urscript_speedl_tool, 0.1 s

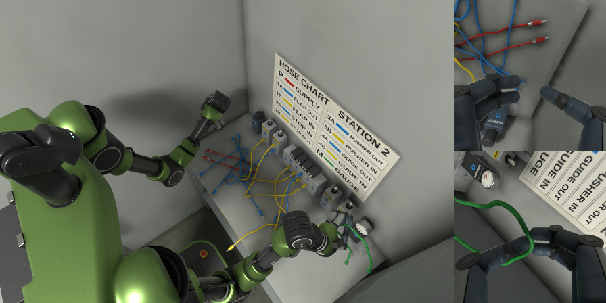R 279 885 268, 75 46 48, -8 -66 75, 0, tips 0 -9 130, 12 8 131, -12 7 131. L -171 1094 818, 0 100 0, -74 0 67, 24, tips 0 21 130, 12 -20 131, -12 -20 131. Base. Camera 1277, -8 85 52, 100 10 0

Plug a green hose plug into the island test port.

speedl(in_tool([0.000, 0.000, 0.000, 0.00, 0.00, 0.00]), a=5) # right
rq_move(255) # right
set_thumb([0.000, 0.000, 0.000]) # right
set_index([0.000, 0.000, 0.000]) # right
set_middle([0.000, 0.000, 0.000]) # right
speedl(in_tool([0.000, 0.000, 0.000, 0.00, 0.00, 0.00]), a=5) # left
rq_move(207) # left
set_thumb([0.000, 0.000, 0.000]) # left
set_index([0.000, 0.000, 0.000]) # left
set_middle([0.000, 0.000, 0.000]) # left
set_base([0.000, 0.000, 0.00])
